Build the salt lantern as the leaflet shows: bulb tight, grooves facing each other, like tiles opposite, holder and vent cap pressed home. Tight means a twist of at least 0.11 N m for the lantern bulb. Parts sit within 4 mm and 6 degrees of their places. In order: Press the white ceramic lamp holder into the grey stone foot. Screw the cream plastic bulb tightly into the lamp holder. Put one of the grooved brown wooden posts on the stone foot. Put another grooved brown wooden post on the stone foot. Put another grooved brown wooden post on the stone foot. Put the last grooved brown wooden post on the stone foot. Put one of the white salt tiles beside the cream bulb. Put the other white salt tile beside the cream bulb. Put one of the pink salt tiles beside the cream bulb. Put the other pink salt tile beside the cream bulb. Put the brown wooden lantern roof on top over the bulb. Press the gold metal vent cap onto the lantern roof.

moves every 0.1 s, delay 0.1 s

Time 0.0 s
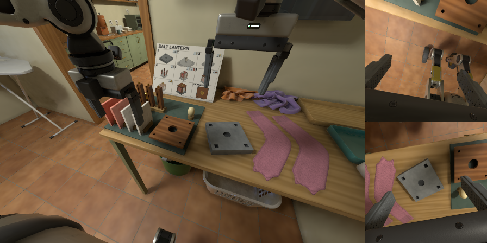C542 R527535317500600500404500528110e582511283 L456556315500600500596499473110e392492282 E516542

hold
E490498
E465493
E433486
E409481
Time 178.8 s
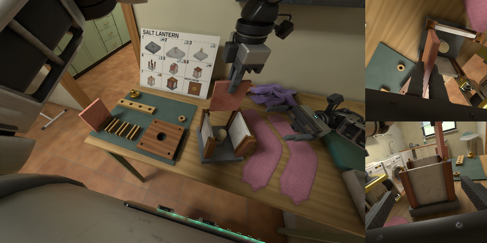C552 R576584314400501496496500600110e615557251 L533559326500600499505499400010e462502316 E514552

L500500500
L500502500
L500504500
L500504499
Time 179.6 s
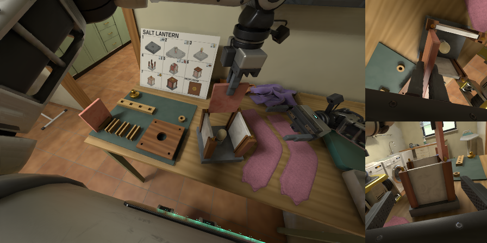C552 R576584314400501496496500600110e615557251 L533561326500600499505499400010e461503317 E514552

L500501500
L500503500
L500507500
L500509500
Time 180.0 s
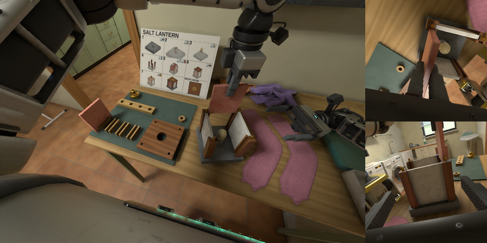C552 R576584314400501496496500600110e615557251 L533563326500600499505499400010e462504317 E514552

L500512500
L500514500
L501515500
L501515500e502504501
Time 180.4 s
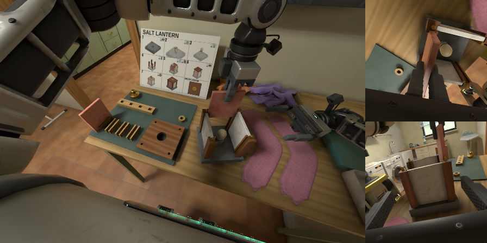C552 R576584314400501496496500600110e615557251 L533569326500600499505499400010e462506318 E514552

L500515500
L499515500
L499515500
L499515500
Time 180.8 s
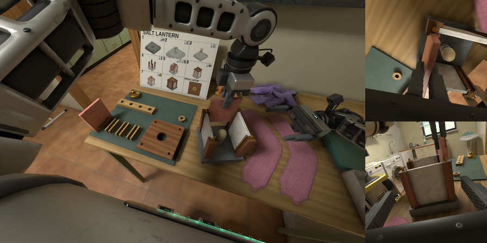C552 R576584314400501496496500600110e615557252 L533576326500600499504499400010e462509319 E514552

L500514500
L500513500
L500514500
L499514501
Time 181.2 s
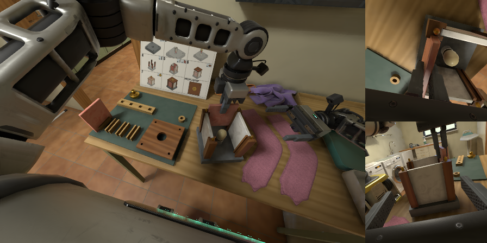C552 R576584314400501496496500600110e615557252 L533584326500600499505499400010e463514320 E514552

L499512501
L499510500e501501500
L500507500501500500500
L500504500
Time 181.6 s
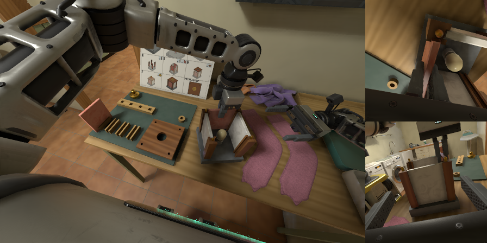C552 R576584314400501496496500600110e615557251 L532588326500600499505499400010e463516320 E514552

L500503501
L500503501
hold
hold
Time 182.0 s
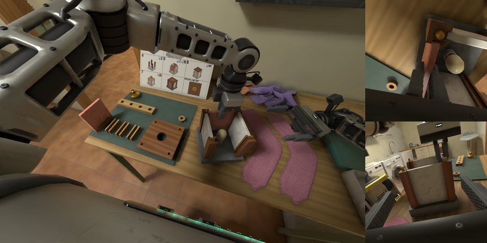C552 R576584314400501496496500600110e615557252 L533590327500600499505499400010e463516320 E514552

hold
L500501501500500500522
hold
L500500499
hold
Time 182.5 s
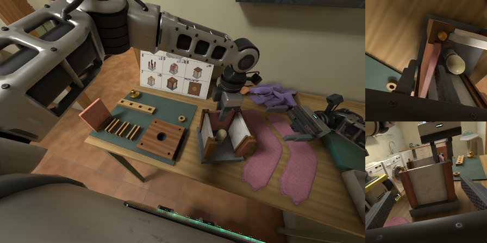C552 R576584314400501496496500600110e615557252 L533590327500600499505499400032e463517320 E514552

hold
hold
L500497500
L500494500
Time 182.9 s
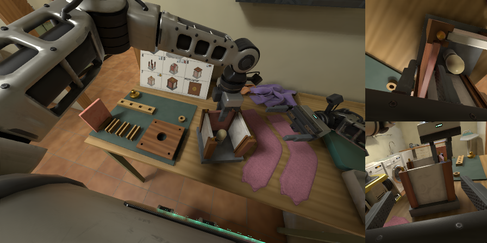C552 R576584314400501496496500600110e615557252 L533590327499600499505499400032e463516320 E514552

L501488500
L501483500
L500479500
L499476500
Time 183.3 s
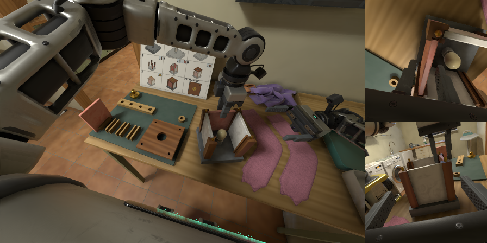C552 R576584314400501496496500600110e615557252 L533584327500600499505499400032e463514320 E514552

L495476500
L489479501500499500500
L475488502500494500500e475487501
L461497504500489500500e463489502
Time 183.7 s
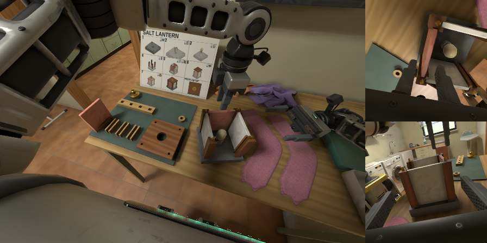C552 R576584314400501496496500600110e615557252 L527574327500600499509499400032e456508320 E514552

L453500505500487500500e456492501
L451501504500486500500
L450501503500486501500
L450501503500487501500
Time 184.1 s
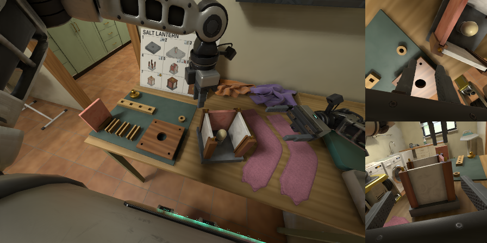C552 R576584314400501496496500600110e615557252 L508574329500600500527500404032e441506320 E514552

L450502504499487500500e454500490
L450502505499487500500e456501487
L451500504500487501500e457502484
L451500504500487501500e459505482
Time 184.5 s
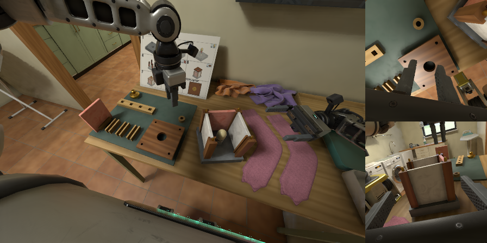C552 R576584314400501496496500600110e615557252 L483575331500600499548499412032e415506313 E514552

L451500505500487500500e459507479
L451502506500487500500e461509477
L451502505500487501500e464511476
L451502504500487501500e466513474
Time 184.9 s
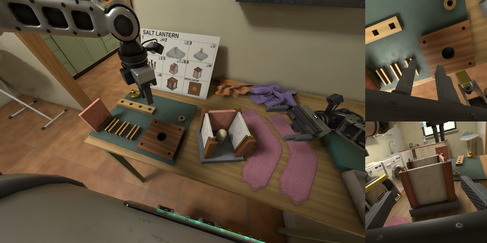C552 R576584314400501496496500600110e615557252 L464575333501600500563499422032e401509306 E514552

L450502505500487500500e469513472
L449502506499486500500
L449500506500486501500
L449500504500487501500
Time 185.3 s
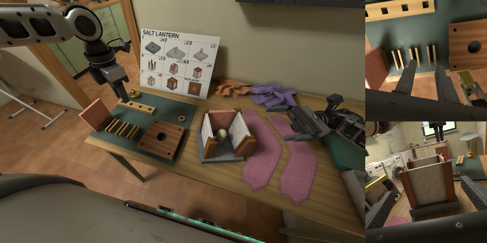C552 R576584314400501496496500600110e615557252 L439576335501600499579499439032e383517290 E514552

L449502502500487501500
L450503502500487501500
L451503504500487500500
L454504505500487500500
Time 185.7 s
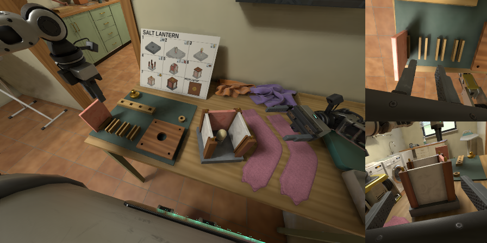C552 R576584314400501496496500600110e615557252 L419577337501600499589499454032e377524280 E514552

L465509503500490501500
L478514502500494501500
L489518502
L497520501
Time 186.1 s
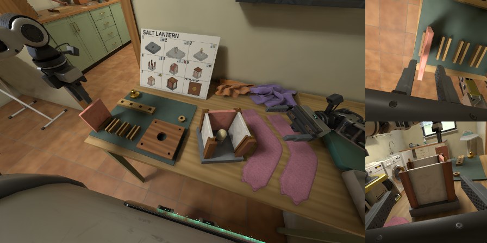C552 R576584314400501496496500600110e615557252 L406582338501600499594499466032e374529274 E514552

L500522500
L500522501
L501519500
L501515499
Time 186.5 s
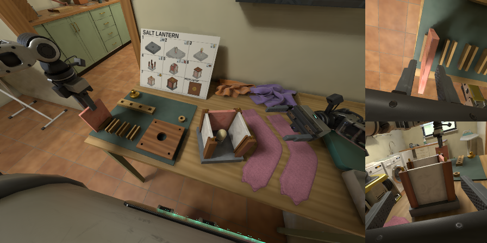C552 R576584314400501496496500600110e615557252 L406592338500600499594499466032e374530274 E514552

L501510500
L501506501
hold
hold
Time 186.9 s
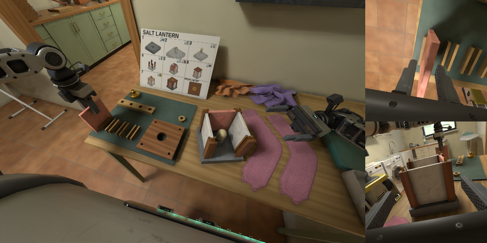C552 R576584314400501496496500600110e615557252 L406595338500600499594500466032e374530274 E514552

hold
L500500500500500500468
hold
hold
hold
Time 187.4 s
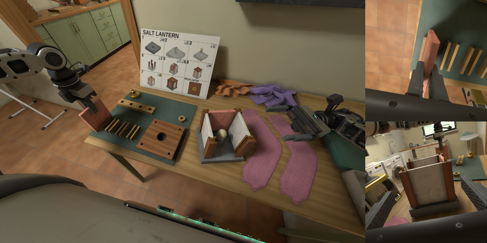C552 R576584314400501496496500600110e615557252 L406595338500600500594500466010e374530274 E514552

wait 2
L500498500
L500497501
L500493501
L501490501
L501487501
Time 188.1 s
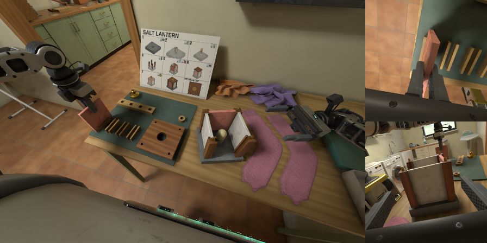C552 R576584314400501496496500600110e615557251 L406594338500600499594500466010e374530274 E514552

L502483501
L505479500
L509476498
L516476496500502500500
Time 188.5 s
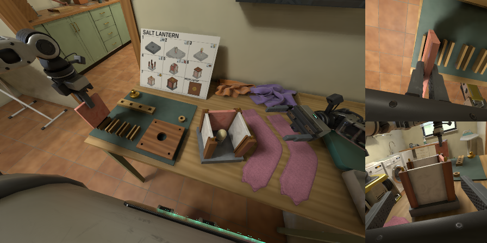C552 R576584314400501496496500600110e615557252 L407585338500600499594500466010e374529275 E514552

L523477494500505500500
L531481491500508500500
L537484489500510500500
L540485487500511500500
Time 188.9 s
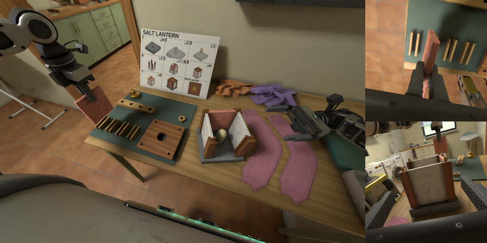C552 R576584314400501496496500600110e615557252 L417577336500600500591500459010e375527277 E514552

L540484487499511500500e509486517
L539484487499511500500e511482518
L539484487500511499500e512482517
L540483486500511499500
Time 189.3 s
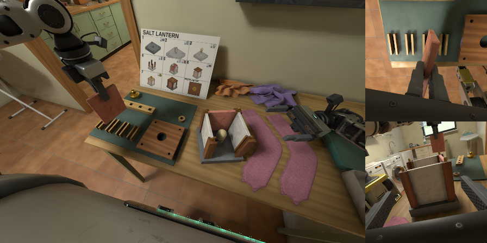C552 R576584314400501496496500600110e615557252 L437569329500600499582500442010e381519286 E514552

L540482486500512500500
L540483487500512500500
L540483489500511499500
L540484489500511499500e526478520
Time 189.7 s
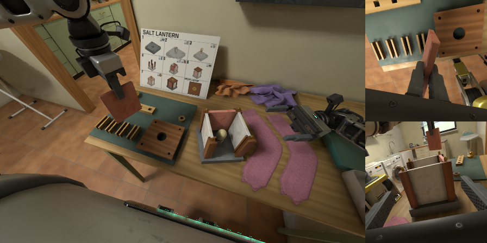C552 R576584314400501496496500600110e615557252 L452563324500600500572500430010e387512294 E514552

L540485487500511500500e528477519
L540485486500511500500e531478518
L541484487500511500500e533479517
L540485487500511500500e534481515
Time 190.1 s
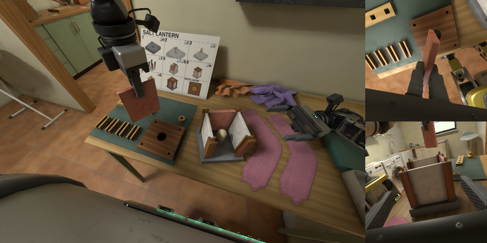C552 R576584314400501496496500600110e615557252 L470556318500600500559500419010e400503302 E514552

L539487487500511499500e535484513
L539492487500510499500e535487512
L538496487500510500500e536489511
L536498488500509500500e535492509
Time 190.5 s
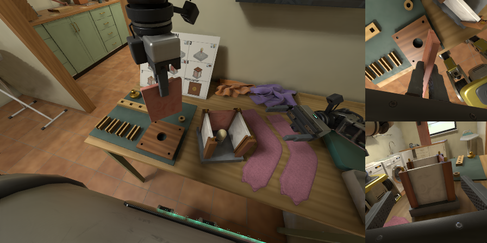C552 R576584314400501496496500600110e615557252 L488551312500600500544500410010e416495309 E514552

L534500489500509499500e534495508
L535500490500509499500e535496507
L537499490500509500500e538496505
L537499489500509500500e538497503
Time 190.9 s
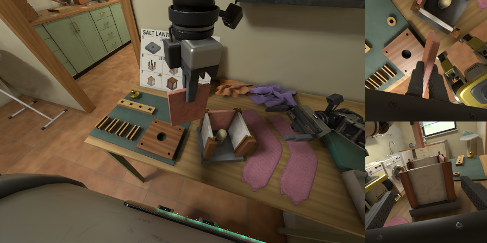C552 R576584314400501496496500600110e615557252 L503551307500600500531500405010e432492312 E514552

L535500488500509500500e535498501
L534500487500509499500e535499499
L535500487500509499500e536500497
L535500488500509500500e535501496
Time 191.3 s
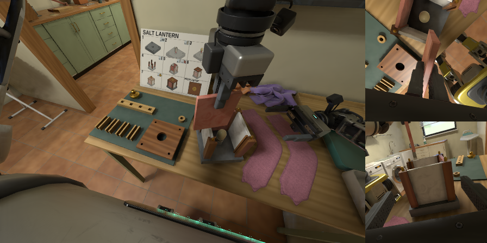C552 R576584314400501496496500600110e615557252 L521551301500600499516500401010e453491313 E514552

L532500490500508500500e532502495
L523502493500506500500
L514504496500503499500
L506506498500501499500
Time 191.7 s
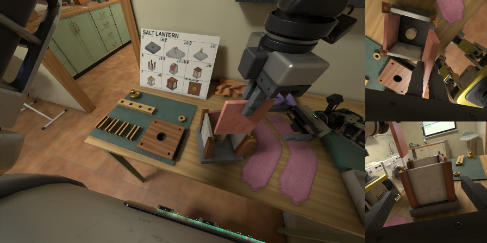C552 R576584314400501496496500600110e615557252 L533552298499600499506499400010e462492311 E514552

L502507500
L500508500
L499509500
L499508500
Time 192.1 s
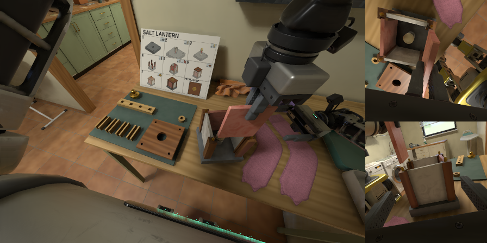C552 R576584314400501496496500600110e615557252 L535555297500600499505499400010e464494311 E514552

L500506500
L500503500
L500502500
hold
